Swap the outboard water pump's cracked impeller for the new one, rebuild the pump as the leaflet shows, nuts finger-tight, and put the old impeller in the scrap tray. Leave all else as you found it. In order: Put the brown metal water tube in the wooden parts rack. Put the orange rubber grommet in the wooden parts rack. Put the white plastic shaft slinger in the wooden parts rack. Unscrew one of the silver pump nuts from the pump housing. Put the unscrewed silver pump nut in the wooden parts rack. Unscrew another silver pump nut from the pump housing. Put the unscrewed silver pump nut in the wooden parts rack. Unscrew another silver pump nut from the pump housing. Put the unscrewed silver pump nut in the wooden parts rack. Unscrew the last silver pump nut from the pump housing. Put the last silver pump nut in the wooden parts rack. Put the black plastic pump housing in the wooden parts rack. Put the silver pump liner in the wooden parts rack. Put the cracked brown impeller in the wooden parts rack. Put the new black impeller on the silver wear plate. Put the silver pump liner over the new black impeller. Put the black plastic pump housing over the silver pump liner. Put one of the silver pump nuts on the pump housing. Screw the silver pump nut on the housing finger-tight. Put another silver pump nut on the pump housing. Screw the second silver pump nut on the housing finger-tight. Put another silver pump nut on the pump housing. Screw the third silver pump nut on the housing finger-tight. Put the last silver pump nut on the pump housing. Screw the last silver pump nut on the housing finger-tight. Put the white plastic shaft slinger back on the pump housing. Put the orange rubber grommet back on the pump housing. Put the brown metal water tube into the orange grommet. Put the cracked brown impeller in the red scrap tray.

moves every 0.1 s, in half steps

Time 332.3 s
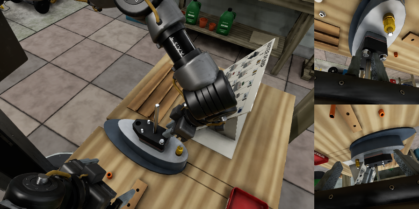C551 R478621292535581547420500559110e433553202 L512633332457588518461500408022e493539351

L501502504500542500500
L500502502500542500500
L502498502500542500500
L502500502500542500500
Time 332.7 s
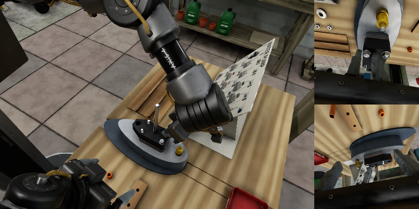C551 R478621292535581547420500559110e433553202 L513633333464588530436500423022e490540345

L501500504500544500500
L499500504500542500500
L502500502500540498500
L500500500500526500500
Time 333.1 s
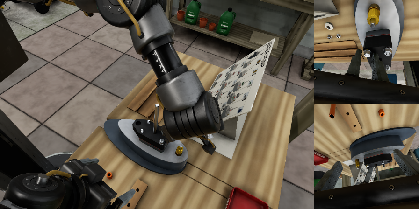C551 R478621292535581547420500559110e433553202 L513633334474588539416500446022e489538342

hold
hold
hold
L500500500500500498478
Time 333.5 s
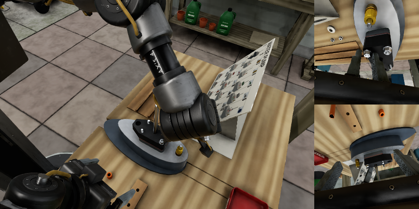C551 R478621292535581547420500559110e433553201 L513633334476588540414500449022e488538342

L500500500
hold
hold
hold
hold
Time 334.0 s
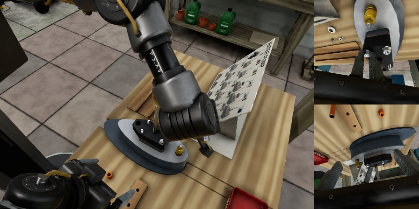C551 R478621292535581547420500559110e433553201 L513633333477589540414500450012e488537342

L500502502502490500500
R500500500 L498502502502474500500
L498500502500462500500
L498500500500458500500
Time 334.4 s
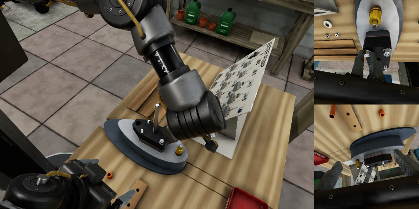C551 R478621292535581547420500559110e433553201 L513633333469588535424500435012e489539343

L496500499500456500500
L496500499500458500500
L496500499500458500500e510506526
L496500497500458500500e512498530
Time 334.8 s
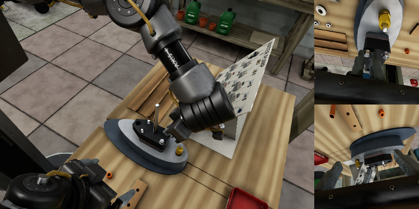C551 R478621292535581547420500559110e433553201 L513633333461589525447500415012e491542347

L496500497500456502500
L496500497500458502500
L496500497500458500500e515498545
L497500495500458500500
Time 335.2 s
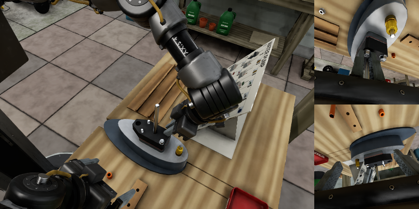C551 R478621292535581547419500559110e433553201 L513633333455589512475500403012e494542354

L497500495500456500500
L497500495500458502500
L495500495500458502500
L495500493500458502500e513502571
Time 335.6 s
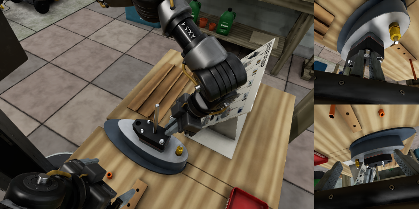C551 R478621292535581547420500559110e433553201 L513633332453589498505501400012e498543366

L495500493498458502500
L495500495498458500500
L495500495498458502500
L495500493500458502500
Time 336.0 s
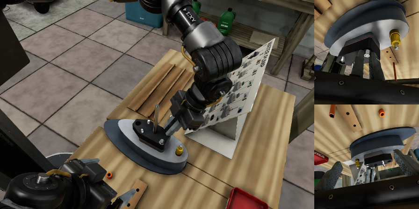C551 R478621292535581547420500559110e433553201 L513632332456589484534500406012e500545381

L497500493500458502500
L497500493498458502500
L497500493498458502500e494518564
L497500493498458500500
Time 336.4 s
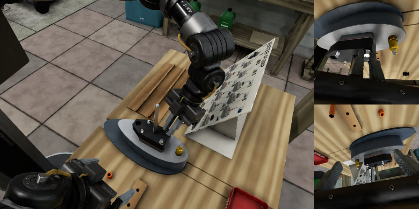C551 R478621292535581547420500559110e433553201 L513632332463589472560500420012e500549394

L497500493500458500500
L497498493500458502500
L499498494498458502500
L499498494498458502500
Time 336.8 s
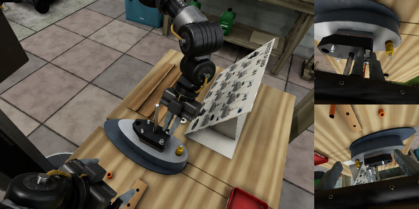C551 R478621292535581547420500559110e433553201 L513632332473589462581500441012e498553405

L499498494498466500500
hold
hold
hold
L497498495498500500514
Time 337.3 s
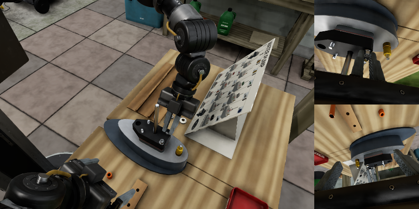C551 R478621292535581547420500559110e433553201 L513632332477589460587500451012e497555410

L499498496498500502510
hold
hold
hold
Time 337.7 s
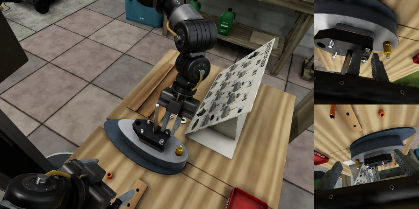C551 R478621292535581547420500559110e433553201 L513632331477588459587500451022e497555410

hold
L498500500500510498500
L498500500500526498500
L498500500500538500500
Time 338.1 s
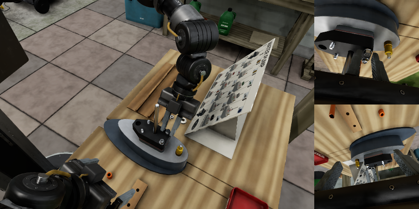C551 R478621292535581547420500559110e433553201 L513632331474588461583499444022e497554408

L500502500502542500500
L500502500502542500500
L500500502500542500500
L498500502500542500500
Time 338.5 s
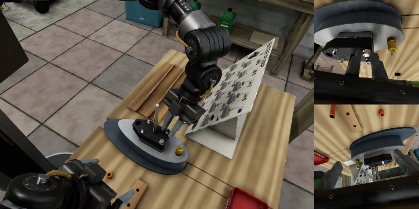C551 R478621292535581547420500559110e433553201 L513633331463588470563500423022e499551397

L498498502500542500500
L498498502500542500500
L498498500500542500500e500468431
L498500500500542500500
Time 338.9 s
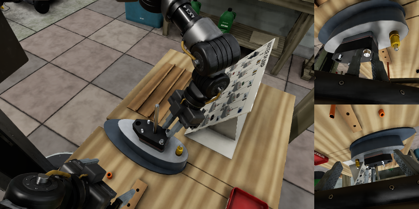C551 R478621292535581547420500559110e433553201 L512632332456588482538500407022e500546384

L500498502500542498500
L500500502502542498500
L500500502502542500500
L500502500500542500500
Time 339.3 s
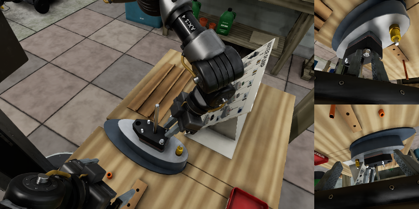C551 R478621292535581547420500559110e433553201 L512632332453588496509500400022e498542370

L500500500500542500500
L500500502500542500500
L500500502500542500500
L499500504500542498500
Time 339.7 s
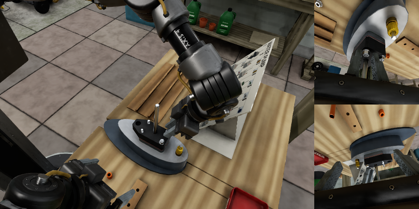C551 R478621292535581547420500559110e433553201 L512632332454588510479500402022e495540357

L500500502500542498500
L500500502500544500500e483500455
L499500504502542500500
L501500504502542500500
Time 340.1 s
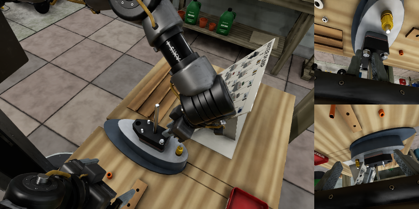C551 R478621292535581547420500559110e433553201 L512633333459588523451500413022e492540349

L500500502500542500500
L498502502500542500500
L500500502500542500500
L502498502500542500500
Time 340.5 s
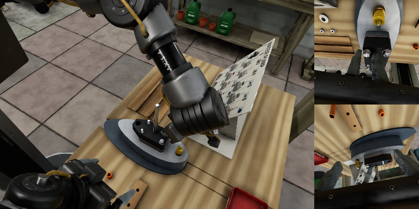C551 R478621292535581547420500559110e433553201 L512633333467588534428500431022e490540344

L502498500500542500500
L502500500500534500500
L500500500500518500500
hold
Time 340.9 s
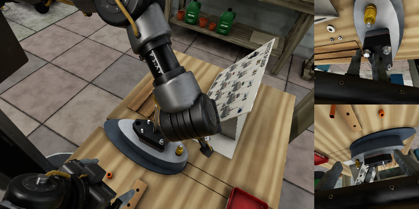C551 R478621292535581547420500559110e433553201 L513632333476588540414500449022e488538342

hold
hold
L500500500500500500478
hold
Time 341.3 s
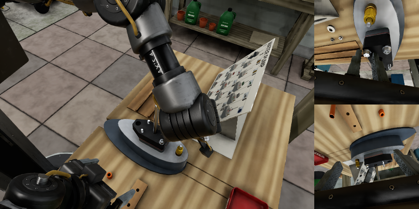C551 R478621292535581547420500559110e433553201 L513632333476588540414500449021e488538342

hold
hold
hold
hold
L498500500500490500500
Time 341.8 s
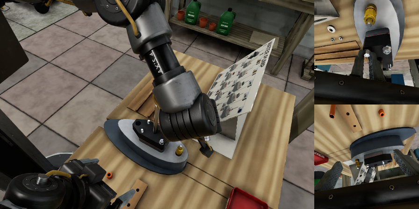C551 R478621292535581547420500559110e433553201 L513632333476588540414500449012e488538342

L498500500500474500500
L498500500500462500500
L498500500500458500500
L496500499500458500500
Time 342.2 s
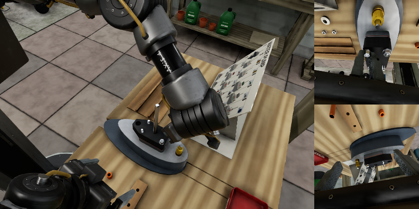C551 R478621292535581547420500559110e433553201 L513632333466588533430500429012e489540344

L496502499500458500500
L496502499500458500500
L496502499500458500500e514500530
L496502499500458500500
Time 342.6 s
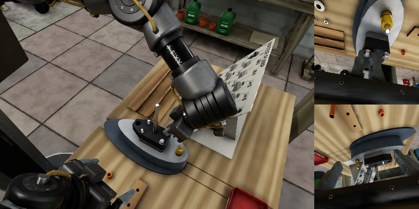C551 R478621292535581547420500559110e433553201 L513632333459588521454500411012e492542349

L496502497500458500500
L496502497500458500500e515504545
L496502497500458502500e517496549
L496502497500458502500
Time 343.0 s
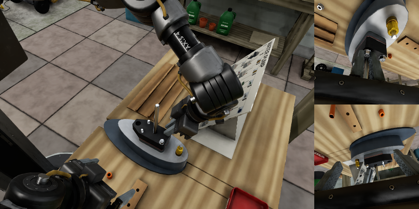C551 R478621292535581547420500559110e433553201 L512632333454588508482500402012e495542357

L496500497500458500500
L496500497500458500500
L496500497500458502500
L498500498500458502500e510506564
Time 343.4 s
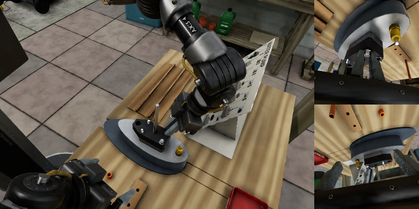C551 R478621292535581547420500559110e433553201 L512632332454589494512500401012e499543370

L497500495500458502500
L497500495500458500500
L499500496500458502500
L499500496500458502500
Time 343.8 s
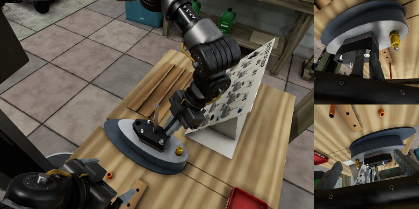C551 R478621292535581547420500559110e433553201 L513632332457588481541500409012e500545384

L499500496500458500500
L499500494500458500500
L499500494498458500500
L499500494498458502500
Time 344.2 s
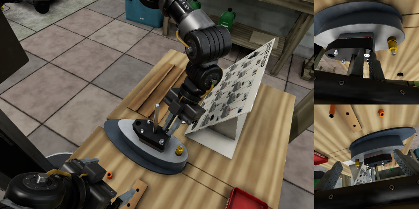C551 R478621292535581547420500559110e433553201 L513632332465589469566500425012e499550397

L501500494498458502500
L501500494500460500500
L501500494500458500500
L499500494498468500500
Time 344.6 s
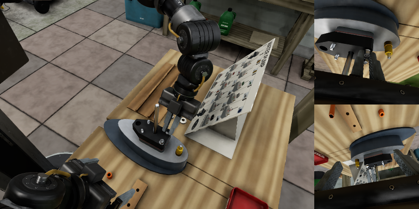C551 R478621292535581547420500559110e433553201 L513632332476589461585500447012e497554408

L499500494498484500500
L499500494498496502500
hold
hold
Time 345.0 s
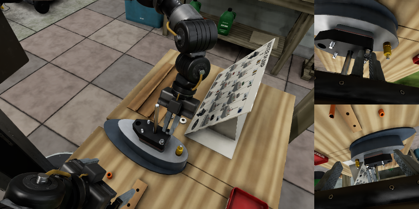C551 R478621292535581547420500559110e433553201 L513632332477588459587500451012e497555410

L499500494500500500514
L499500494500500500510
hold
hold
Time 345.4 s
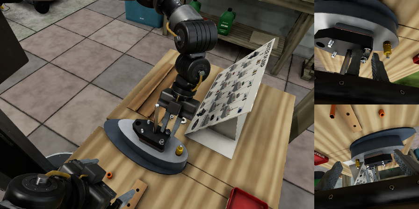C551 R478621291535581547420500559110e433553201 L513632331477588459587500451022e497555410

hold
hold
L500500500500504500500
L500500500500518500500
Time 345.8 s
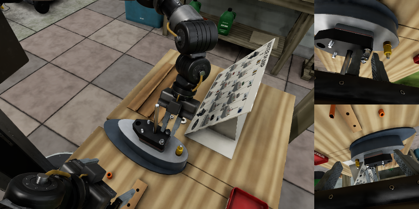C551 R478621292535581547420500559110e433553201 L513632331476588460586500449022e497555410

L500500500500532500500
L500500500500540500500
L498500502500542500500
L498500502500542500500
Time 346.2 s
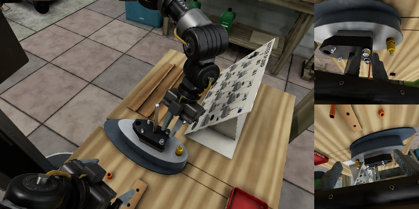C551 R478621292535581547420500559110e433553201 L513632331466588467569500428022e499552401

L498500502500542500500
L500500502500542500500
L500498502500542500500
L500498502500542498500
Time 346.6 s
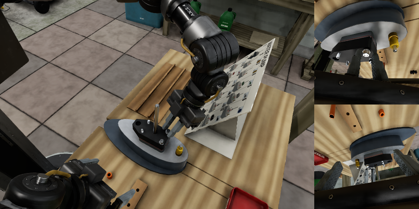C551 R478621292535581547420500559110e433553201 L513632331458588479545500411022e500548389

L498500502500542498500
L498502502500544500500
L498502502502542500500
L498500502502542500500
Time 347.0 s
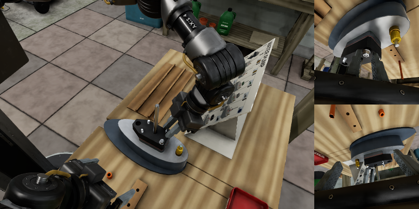C551 R478621292535581547420500559110e433553201 L512633332453588492516500401022e499545375

L500500502500542500500
L499500504500542500500
L499500504500542498500
L500498502500542498500
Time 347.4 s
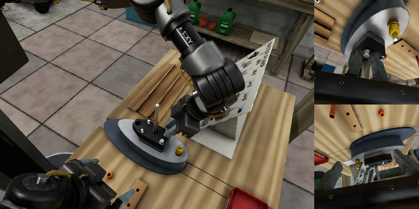C551 R478621292535581547420500559110e433553201 L512633332454588506486500401022e497543362

L502498502500542500500
L500500502502542500500
L500500502502542500500
L500500502500544500500
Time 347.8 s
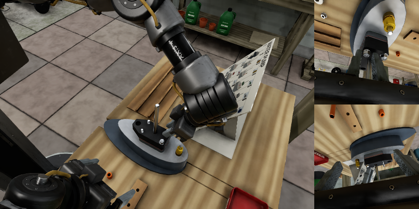C551 R478621292535581547420500559110e433553201 L512632333457588520457500410022e493541351

L500500502500542500500
L502500502500542500500
L502500502500542500500
L502500502500542500500
